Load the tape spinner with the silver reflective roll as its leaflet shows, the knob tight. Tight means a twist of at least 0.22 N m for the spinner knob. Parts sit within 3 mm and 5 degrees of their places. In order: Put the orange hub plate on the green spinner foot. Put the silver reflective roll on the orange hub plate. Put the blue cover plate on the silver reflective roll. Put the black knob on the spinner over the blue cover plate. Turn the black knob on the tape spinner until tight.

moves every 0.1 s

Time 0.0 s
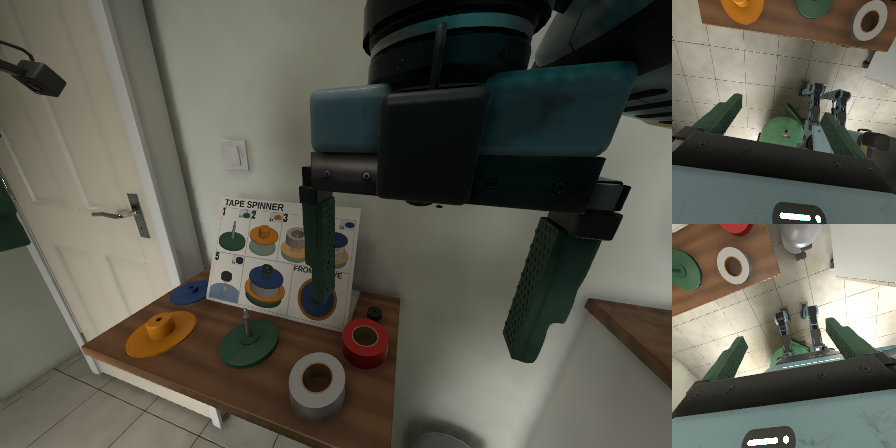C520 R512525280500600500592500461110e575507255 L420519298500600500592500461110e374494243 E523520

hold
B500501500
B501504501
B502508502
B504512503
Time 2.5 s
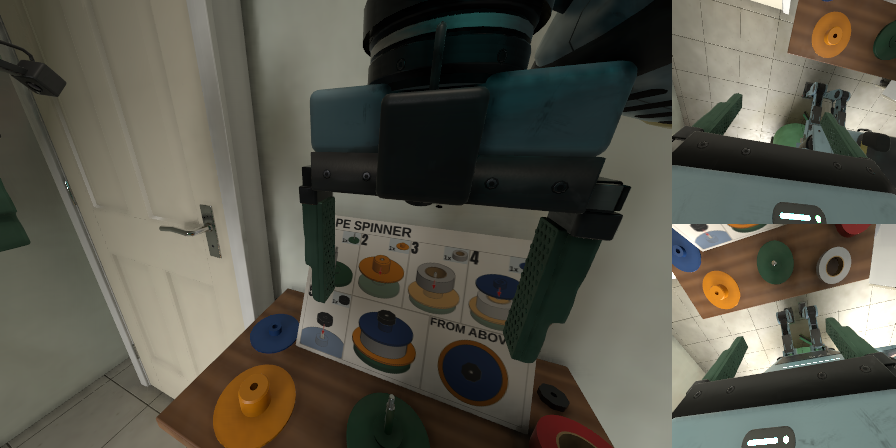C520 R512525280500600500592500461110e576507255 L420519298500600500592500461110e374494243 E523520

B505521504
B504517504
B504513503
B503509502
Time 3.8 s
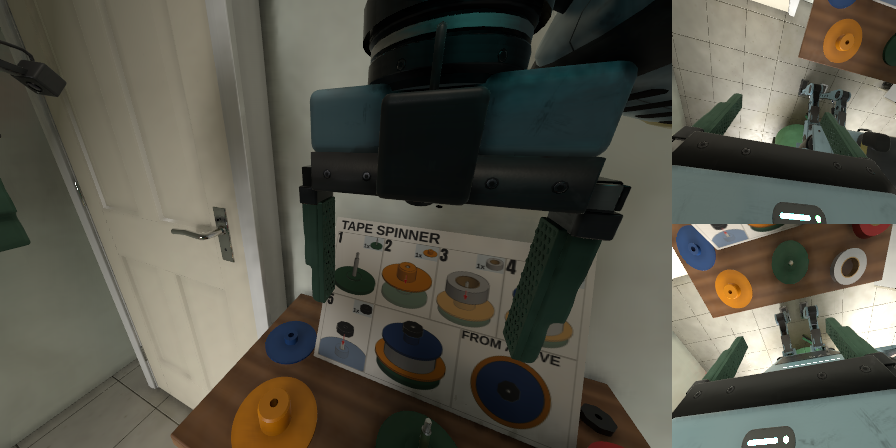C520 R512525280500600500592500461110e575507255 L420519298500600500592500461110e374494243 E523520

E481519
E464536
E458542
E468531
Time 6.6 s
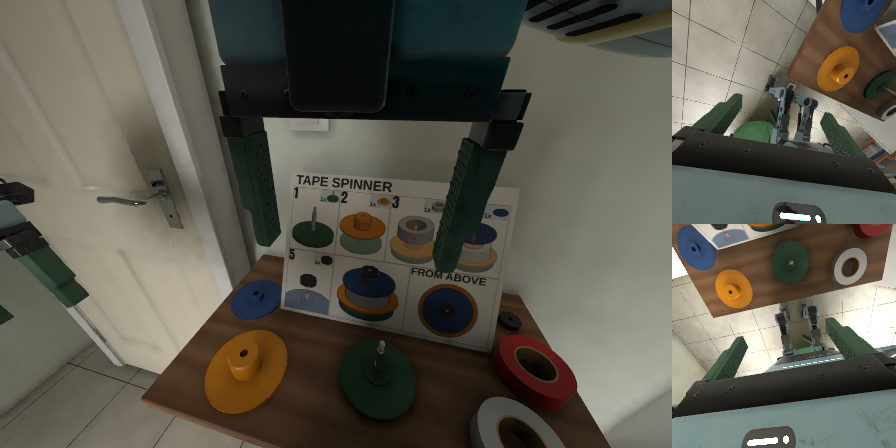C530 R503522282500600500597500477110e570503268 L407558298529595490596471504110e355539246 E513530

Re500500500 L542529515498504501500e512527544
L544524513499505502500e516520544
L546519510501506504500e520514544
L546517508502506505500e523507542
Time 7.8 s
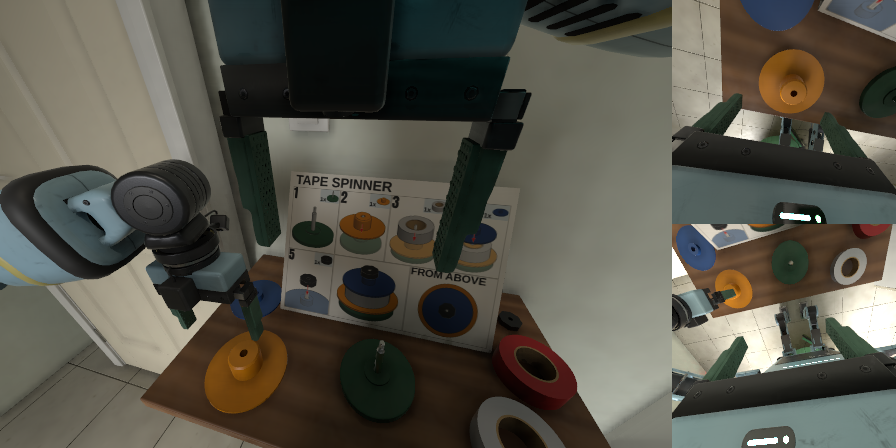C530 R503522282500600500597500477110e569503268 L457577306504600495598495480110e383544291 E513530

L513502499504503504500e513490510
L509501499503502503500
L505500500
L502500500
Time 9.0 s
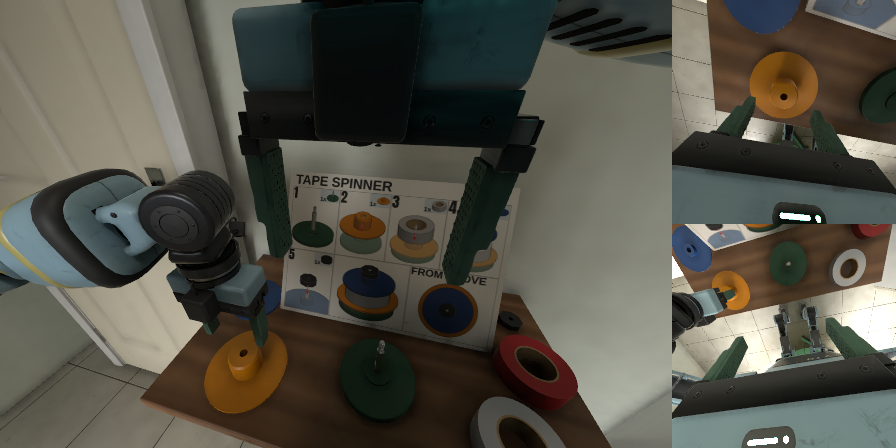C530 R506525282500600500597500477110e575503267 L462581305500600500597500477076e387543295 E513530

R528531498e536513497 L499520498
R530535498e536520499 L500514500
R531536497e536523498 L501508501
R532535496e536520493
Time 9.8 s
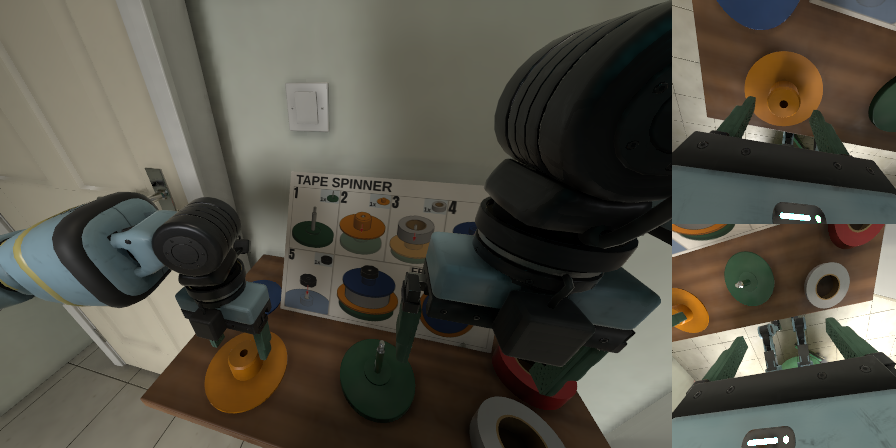C530 R534557280500600500597500477110e606518260 L462588305500600500597500477076e387546294 E513530

R534540495500501500500
R533539496
R533537498
R532536498
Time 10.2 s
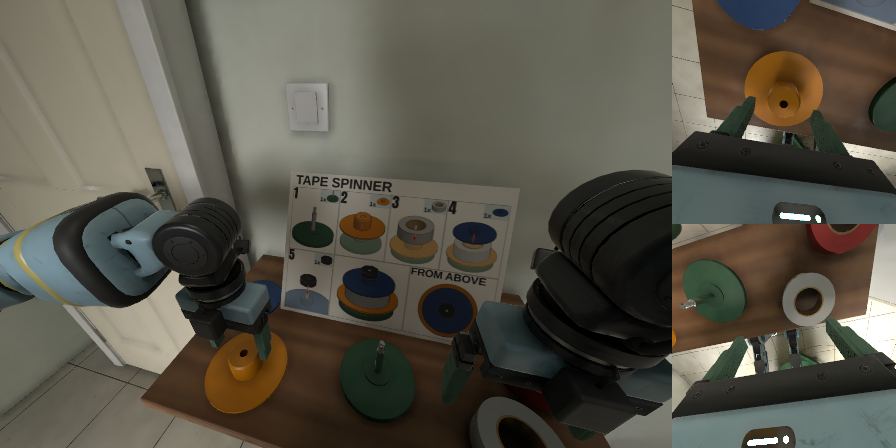C530 R548574278500600500597500476110e620530252 L462588305500600500597500477076e387546294 E513530

R528534497
R523531496
R515524498e510511487
R507515500
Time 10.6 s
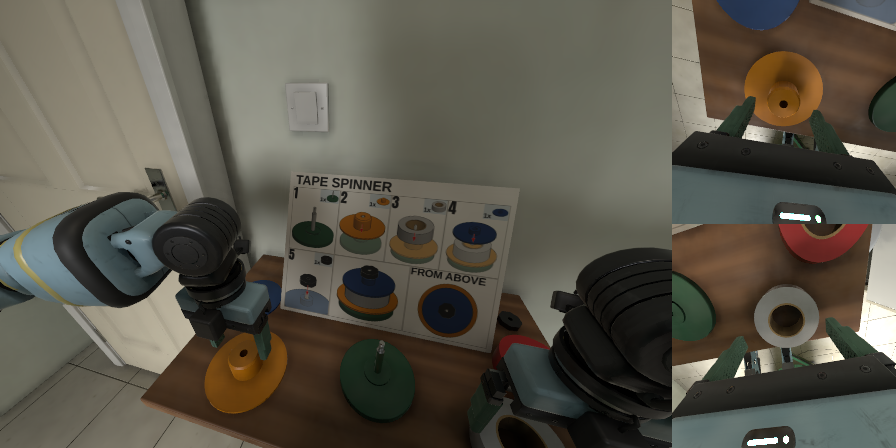C530 R558587277500600500597500477110e627539244 L462588305500600500597500477076e386546294 E513530

R502507501
R500503501
R500501501
hold
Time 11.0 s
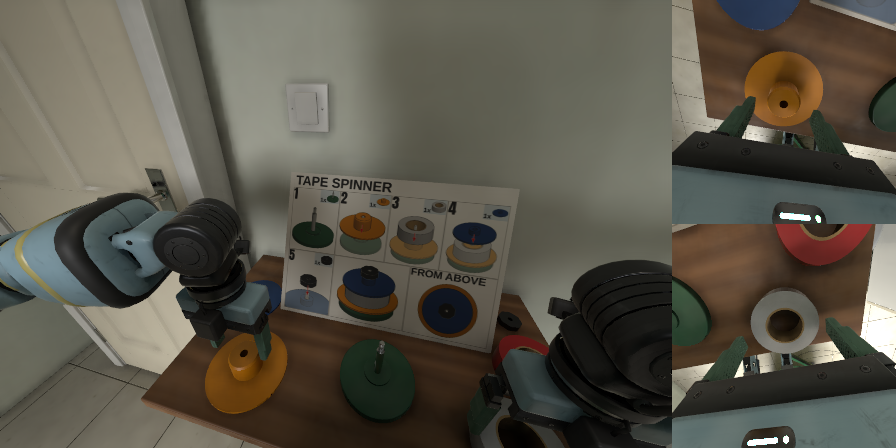C530 R559589277500600500597500477110e628540243 L462588305500600500597500477076e387546294 E513530

hold
L500505501
L500511501
L499519502
L499523502
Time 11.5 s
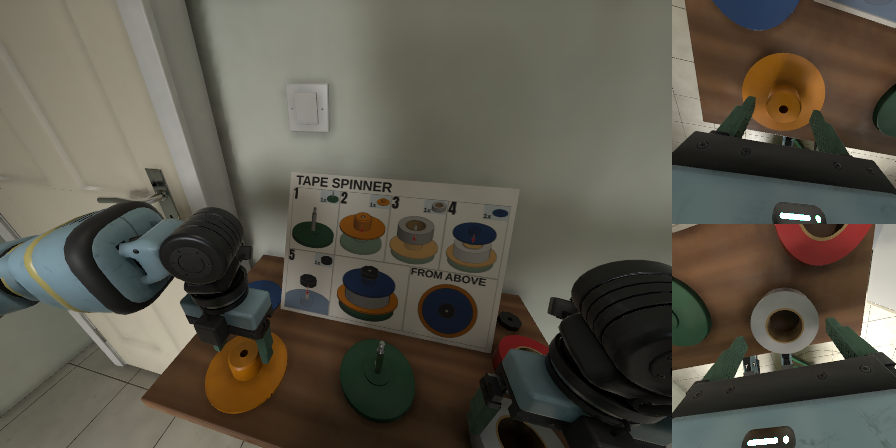C530 R559589277500600500597500476110e628540243 L462592306500600500597500477076e386548294 E513530

L499521501
L500514500
L500507499
hold
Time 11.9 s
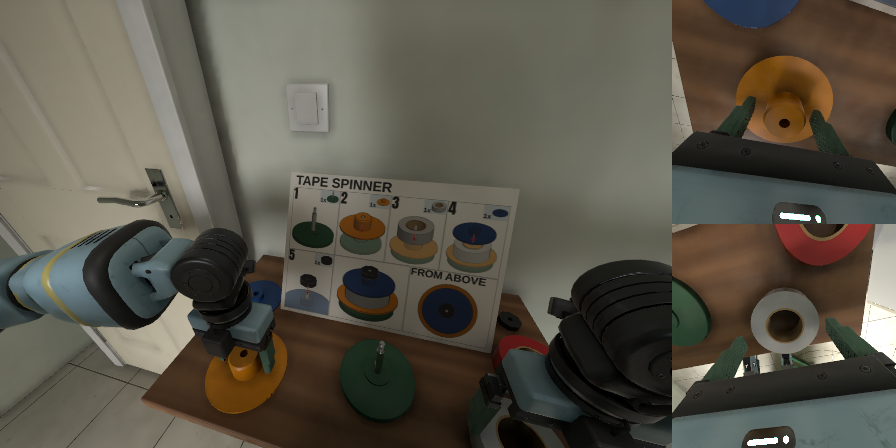C530 R559589277500600500597500476110e628540243 L462599306500600500597500477076e386551294 E513530

hold
L500500500500500500465
hold
hold
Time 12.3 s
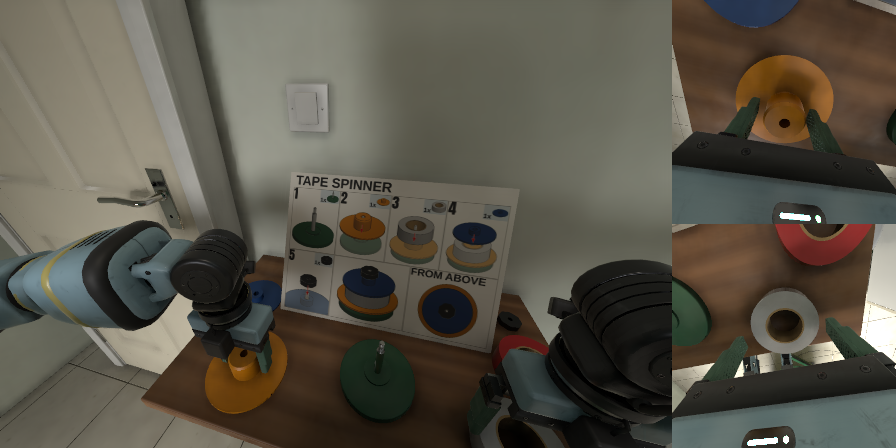C530 R559589277500600500597500476110e628540243 L462600306500600500597500477058e386551293 E513530

hold
hold
hold
L500499500
L500494500
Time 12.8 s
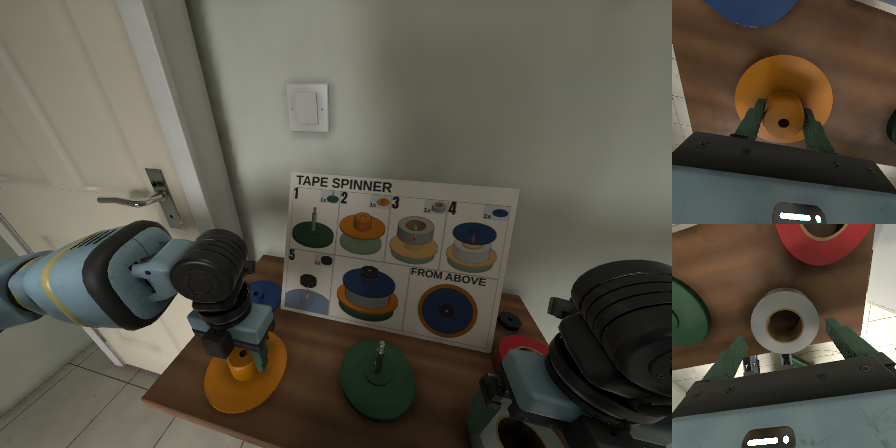C530 R559589277500600500597500476110e628540243 L462599306500600500597500477051e386551293 E513530

L500488500
L500479500
L500473500
L501477500
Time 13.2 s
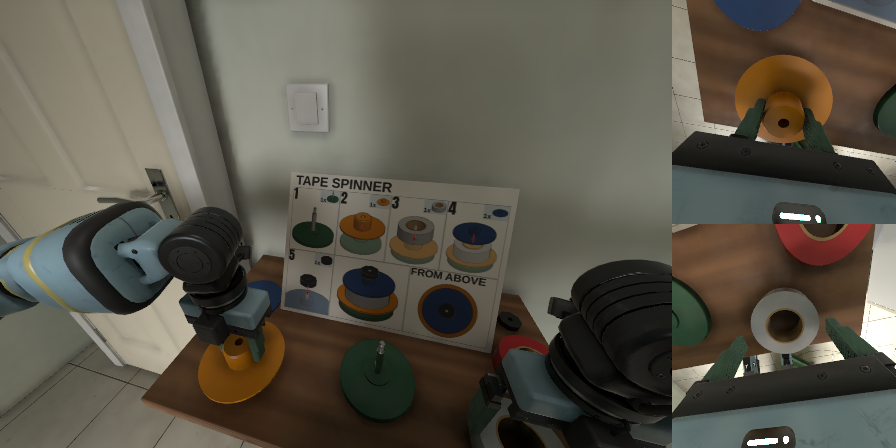C530 R559589277500600500597500476110e628540243 L462591306500600500597500477051e386548294 E513530

L501484500
L500491500e499492500
hold
hold
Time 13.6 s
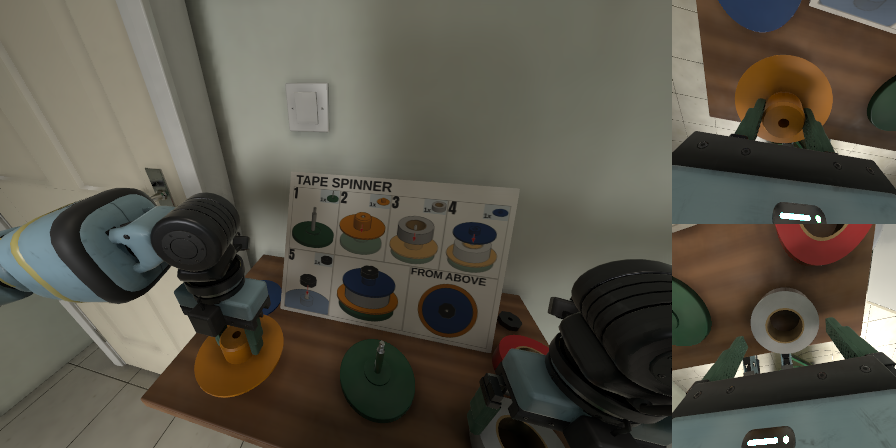C530 R559589277500600500597500476110e628540243 L462587306500600500597500477051e386545294 E513530

hold
L507497499
L515493499
L527488498
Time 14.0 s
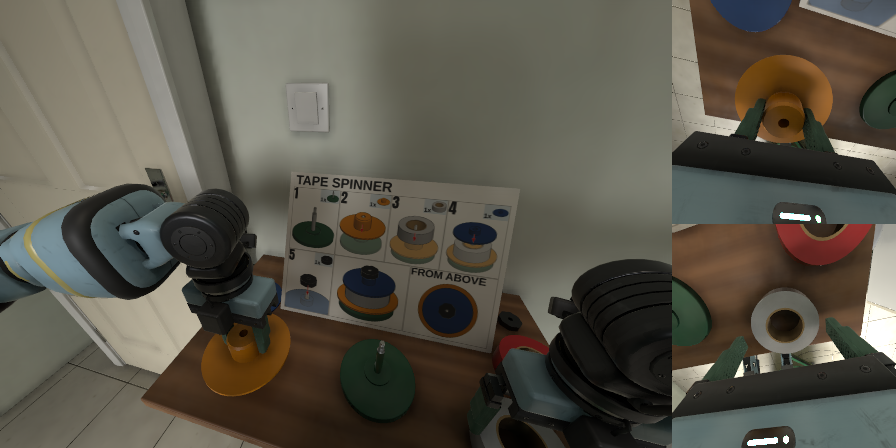C530 R559589277500600500597500476110e628539243 L466585305500600500597500477051e389544296 E513530

L538484497
L547479497
L551476496
L553477495e551475515
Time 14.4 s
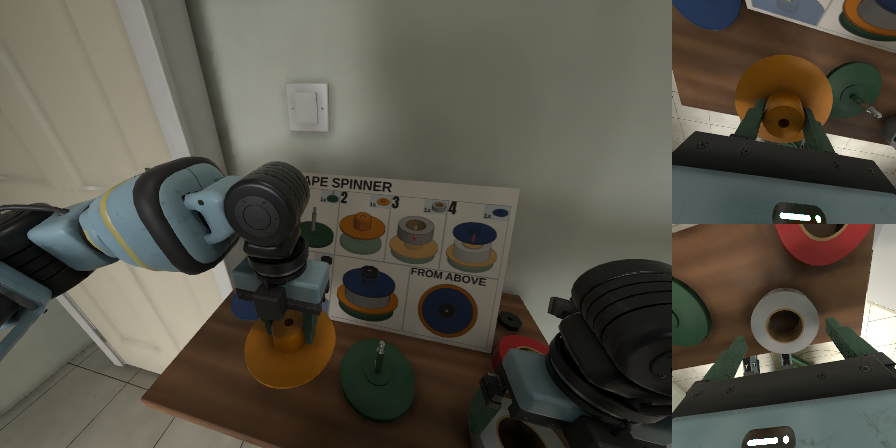C530 R559589277500600500597500476110e628539243 L486576304499600500597501477051e409540305 E513530

Re500500500 L553479495e550468509
L553481496e552473505
L552484496
L547491498
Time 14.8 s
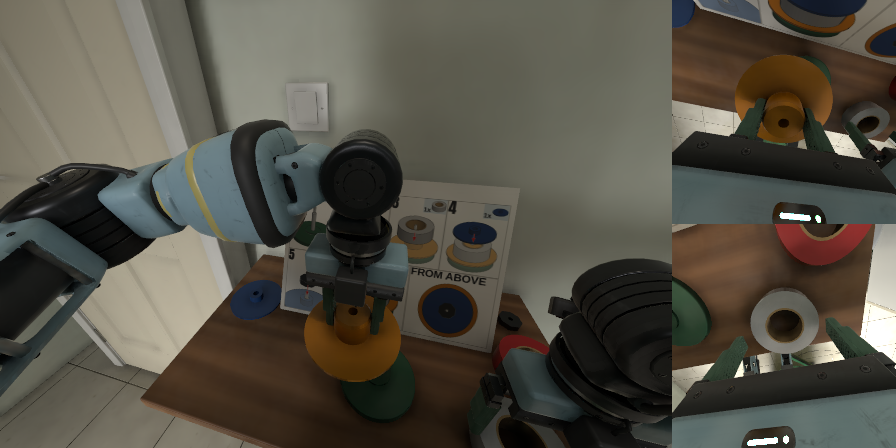C530 R559589277500600500597500476110e628539243 L509568302499600500597501477051e431529308 E513530

L539498499
L524505499
L510510499
L502510500
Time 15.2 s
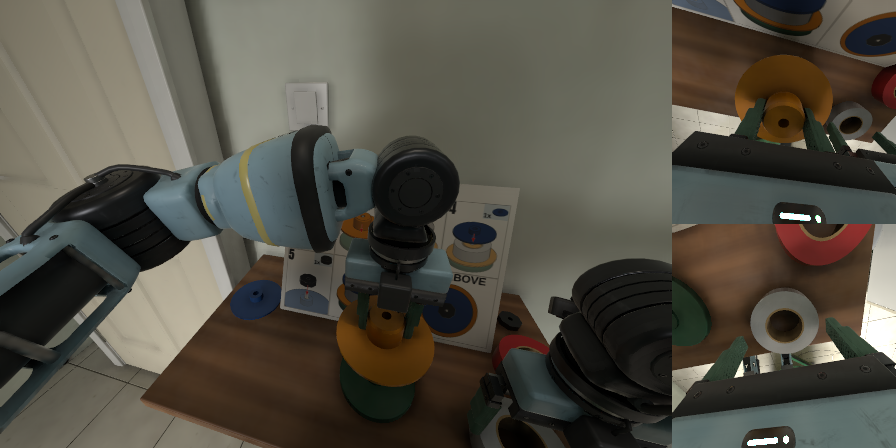C530 R559589277500600500597500476110e628539243 L518571302500600500597500477051e442529308 E513530

L500507500
L500505500
L499504500
hold
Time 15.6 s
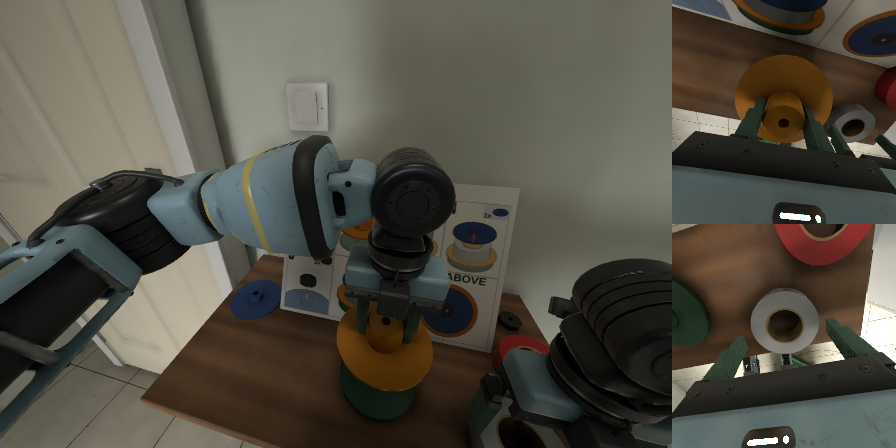C530 R559589277500600500597500476110e628539243 L518573302500600500597500477051e442531308 E513530

L500500499
hold
hold
hold
L499505500
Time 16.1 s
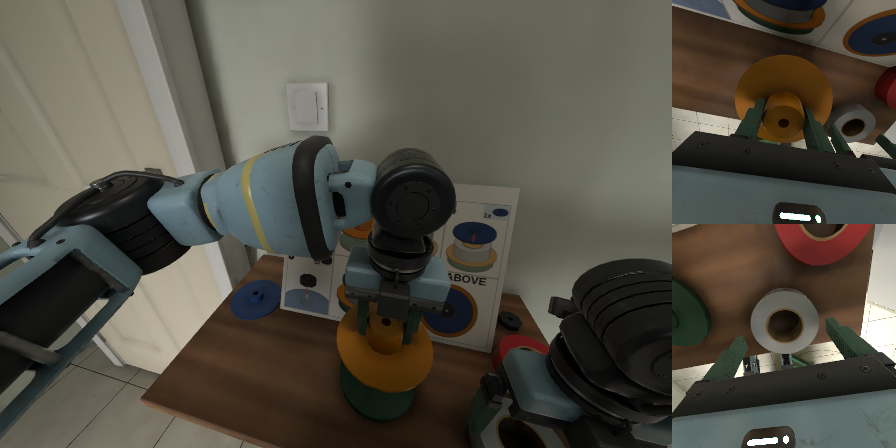C530 R559589277500600500597500476110e628539243 L518573301500600500597500477051e442531308 E513530

L499511500
L499515501
L500517502
L500520501
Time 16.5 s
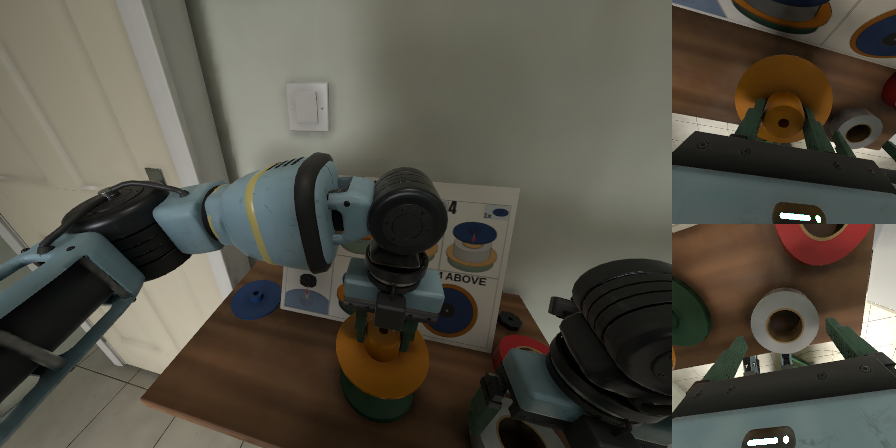C530 R559589277500600500597500476110e628539243 L518579302500600500597500477051e442534309 E513530

L500523499e499508501
L500527499
L501527497
L501522498
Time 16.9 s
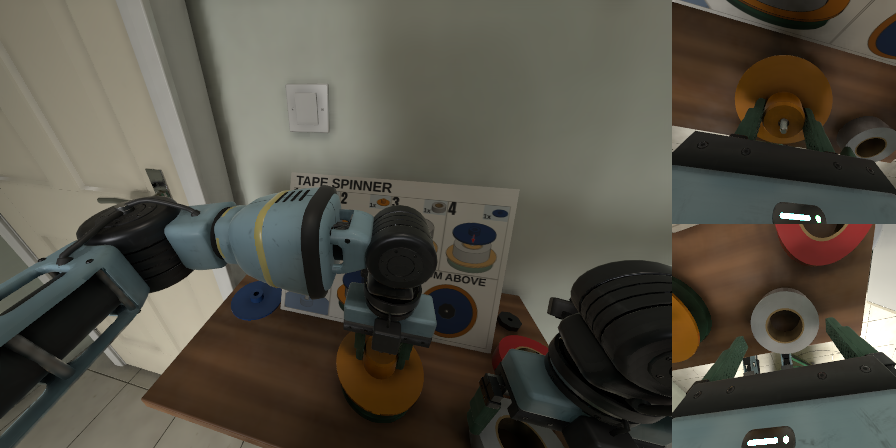C530 R559589277500600500597500476110e628540243 L518589301500600500597500477051e441540310 E513530

L501514499
L501507499
hold
hold
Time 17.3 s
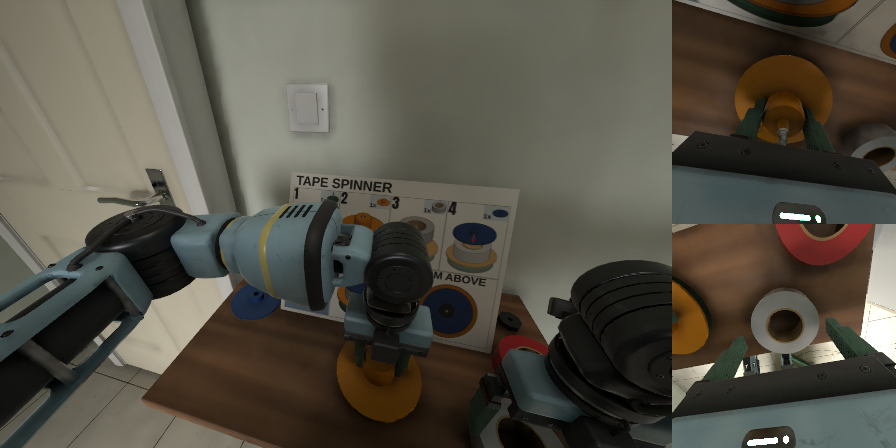C530 R559589277500600500597500476110e628540243 L518594301500600500597500477051e441542310 E513530

R501506501 L500501499500500500520
R503512502
R503519502 L501500499
R502523502
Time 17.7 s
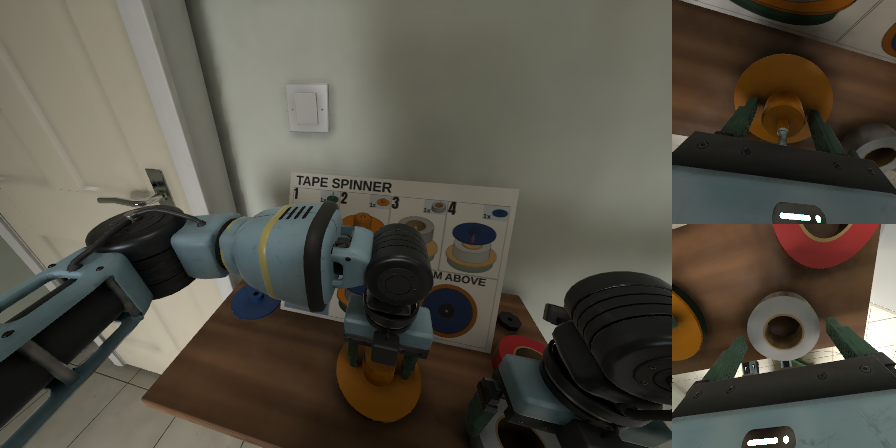C530 R559594278500600500597500477110e628542243 L518594301500600501597501477071e441542310 E513530

R501520500
R501513500500500500480 L499499501
R500506500 L499493501
L499486500
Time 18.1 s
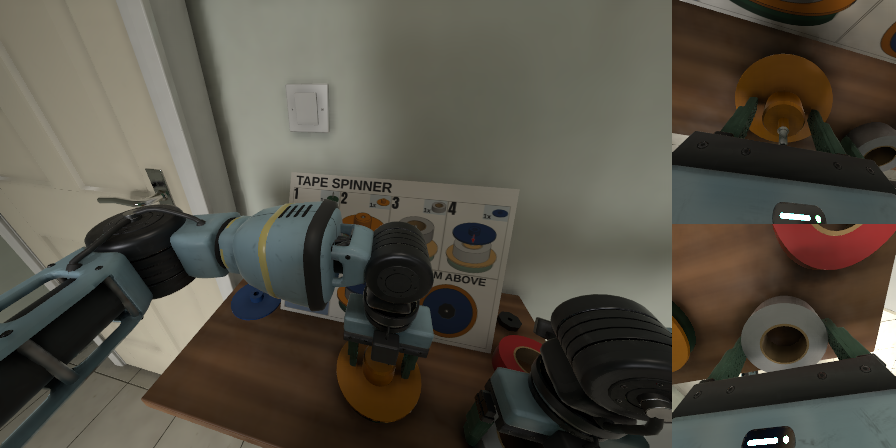C530 R560600278500600500597500477100e629545243 L518593301500600500597500477071e441541310 E513530

R501502500 L500478499
L500470500
L495462505
R501501500 L488459511499501500503e489478498
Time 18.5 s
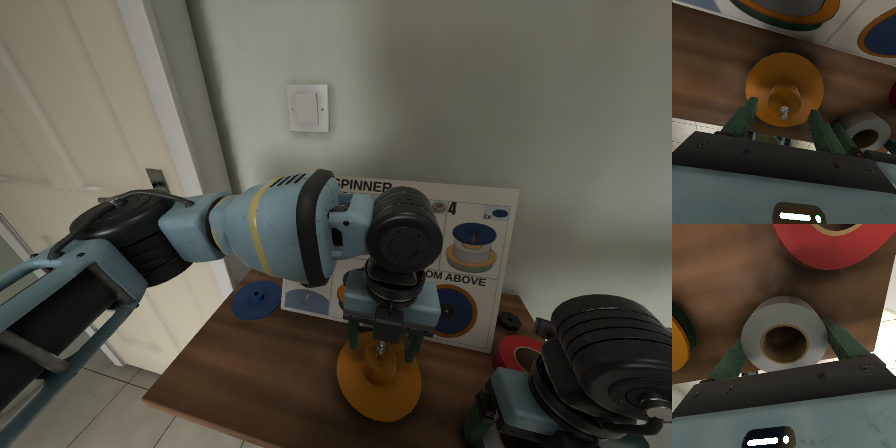C530 R560600278500600500597500477100e628545243 L517581302500600501597500477071e441535309 E513530

R501497500e500500500 L476466517499502500500e477482498
R500490499e499493501 L466478521500504500494
R499479499 L459492526500508500500
R499471500 L456502529500511500489
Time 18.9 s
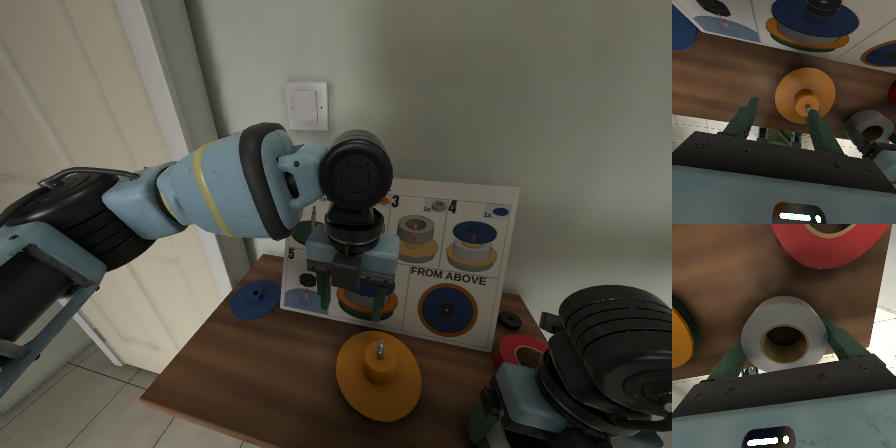C530 R560595278500600500597500477100e628542243 L504570310500600500595500470065e428531308 E513530

R500475500 L456510529500510500500
R500484500 L459514528500509500500e464509494
R500492500 L459517527500508501500
L458518528500508501494
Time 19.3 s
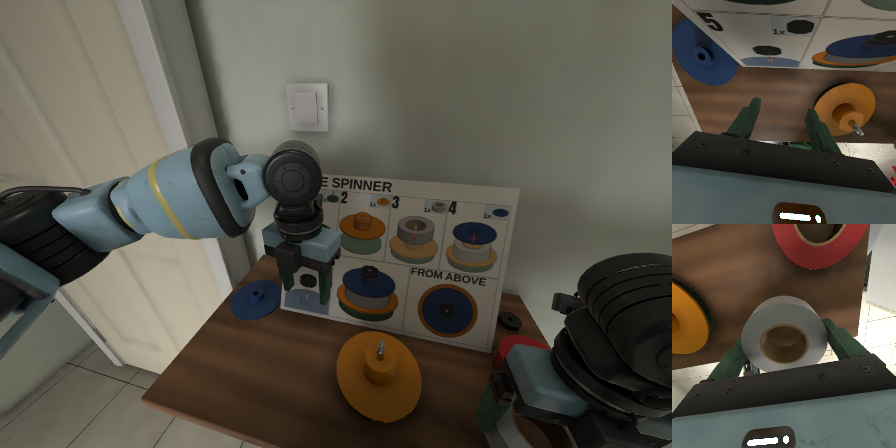C530 R560588278500600500597500476100e628539243 L485576323500600500590500457063e411536306 E513530

L456518528500509500500
L456515528501509500497
L457515528501510500500
R500499500 L460516528500509501500e479506490
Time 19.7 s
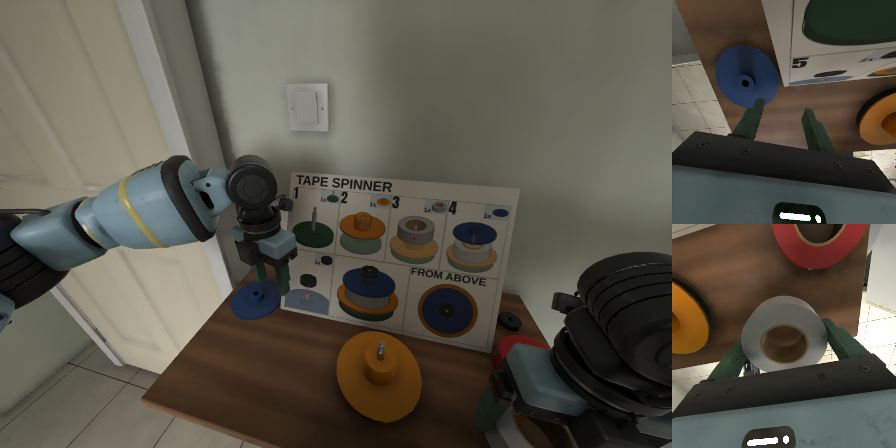C530 R560588278500600500597500477100e628539243 L467583335500600500583500445054e398542301 E513530

L466517525500506501500
L474517519
L484515511
L493511505
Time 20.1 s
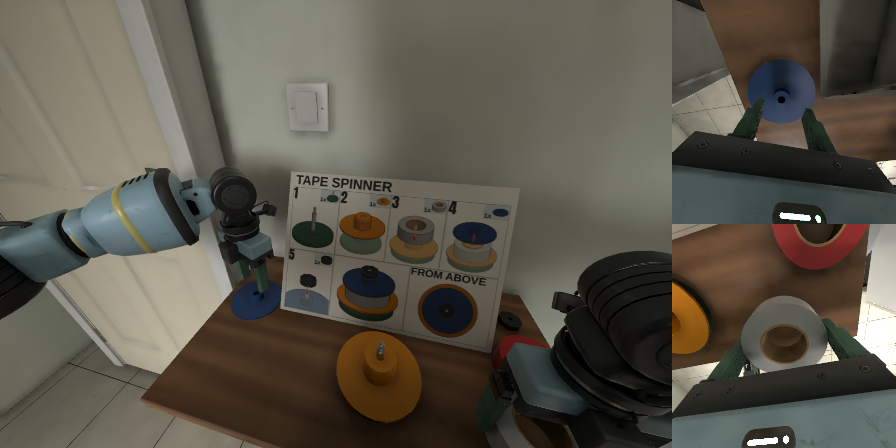C530 R560587278500600500597500477100e628539243 L455590343500600500580500440054e393544298 E513530

L499505501
L501502500
L501501500
L500501500
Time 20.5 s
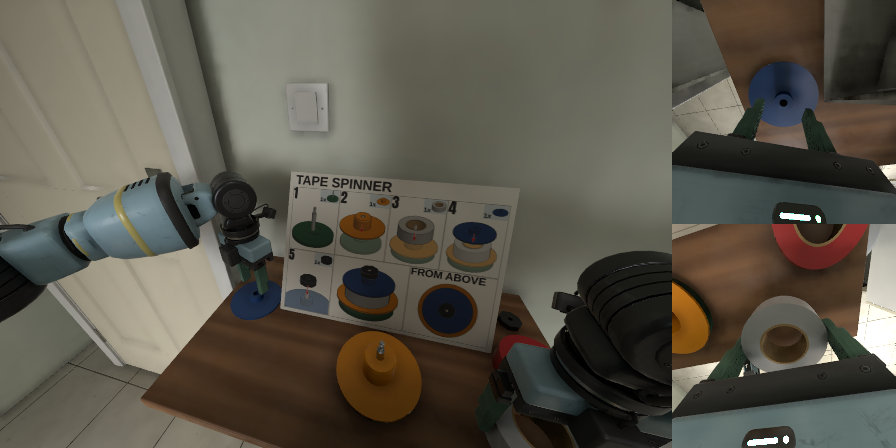C530 R560587278500600500597500477100e628539243 L455591344500600500580500440054e393545298 E513530

hold
hold
R495497502500502500500
R490493505500505500500
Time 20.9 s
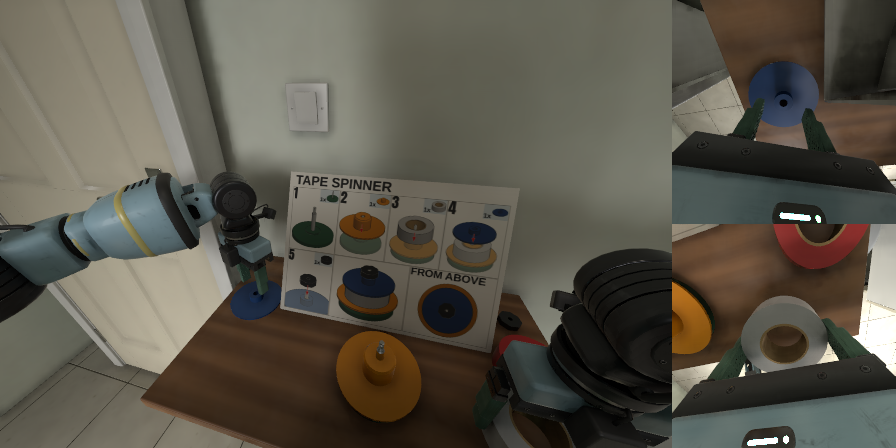C530 R558587279500600500597500474100e627539244 L454591344500600500580500440054e393545298 E513530

R482487511500510500500
R475482516500514500500
R469480518500515500500
R467481518500516500500e471482527
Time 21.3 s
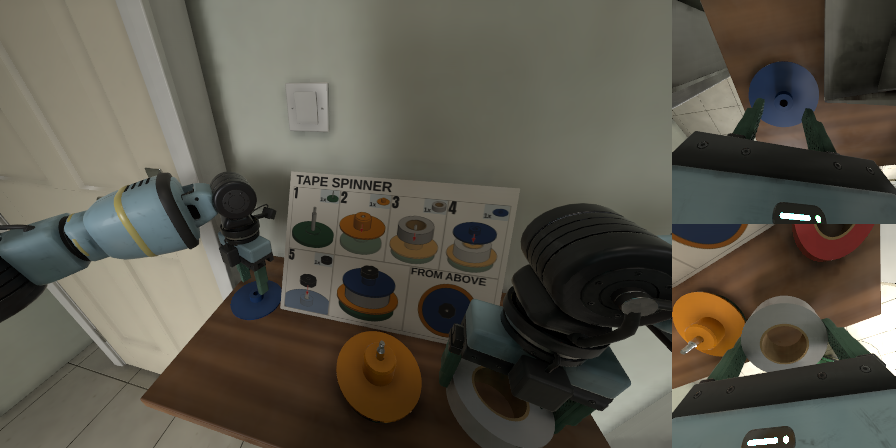C530 R549580284500600500591500458100e619534254 L455591343500600500580500440054e393545298 E513530

R467482517500517500500
R468482516501518500500
R471483515501517500500
R474484515500517500500
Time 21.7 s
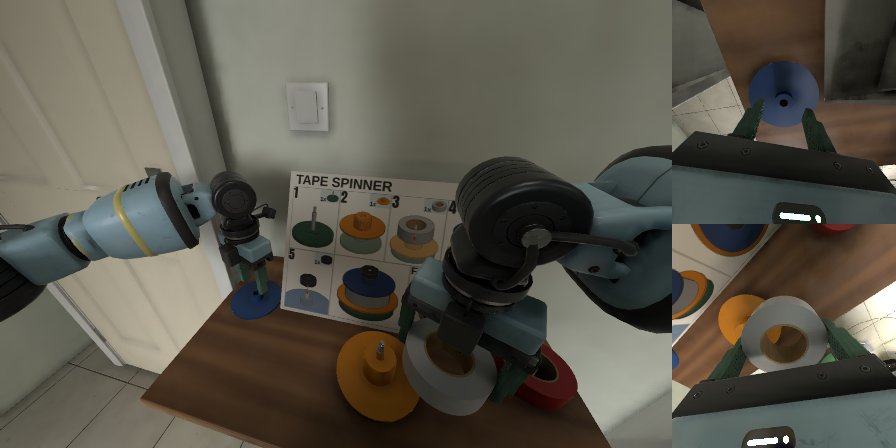C530 R535573291500600500577500436100e606527263 L455591343500600500580500440054e393545298 E513530

R478487514500517501500
R480490513500517501500
R481492511501514500500
R481494510501511500500
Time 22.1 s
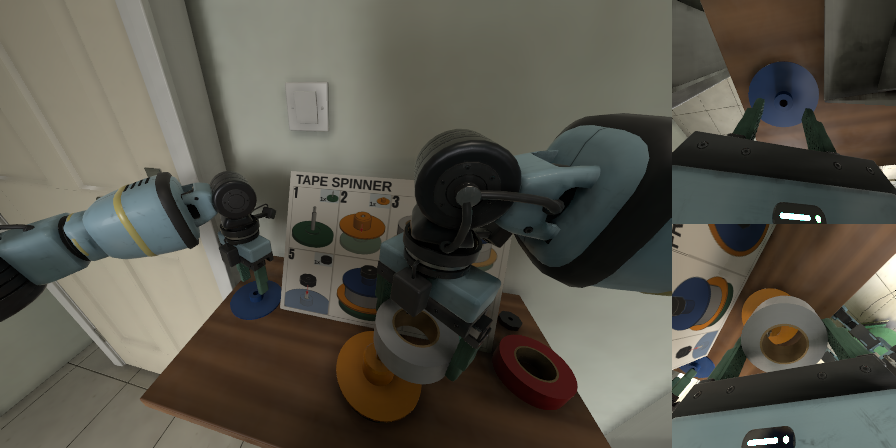C530 R525568297500600500558500418100e597523268 L455591343500600500580500440054e393545298 E513530

R480498511500506500500e480493508
R480502512
R486506508
R493509503
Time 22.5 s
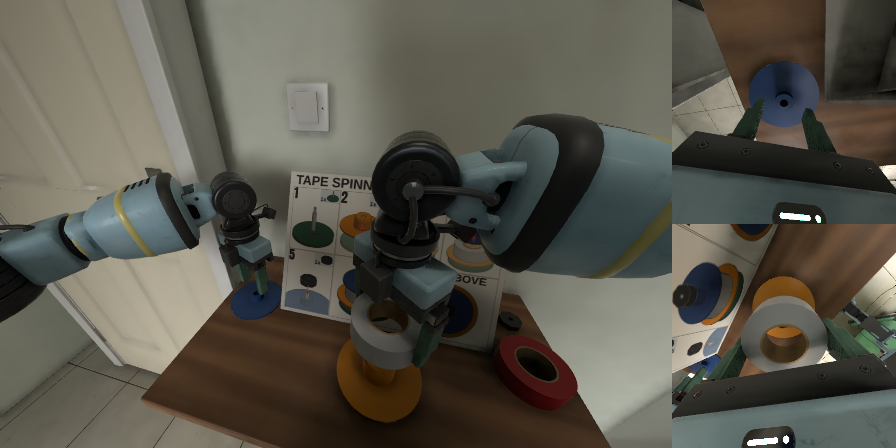C530 R518569301500600500555500416100e589522272 L455591343500600500580500440054e393545298 E513530

R498508501
R500506500
R500504500
R500503500
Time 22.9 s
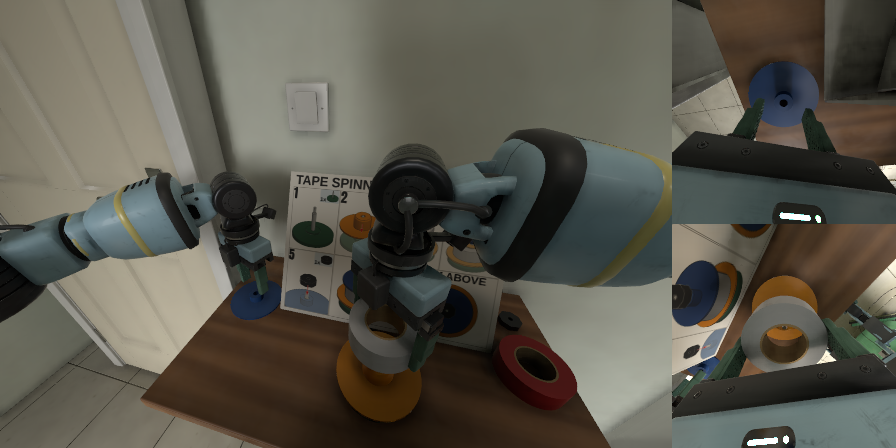C530 R518572301500600500555500416100e589524272 L455591343500600500580500440054e393545298 E513530

hold
R500501499
hold
hold
hold
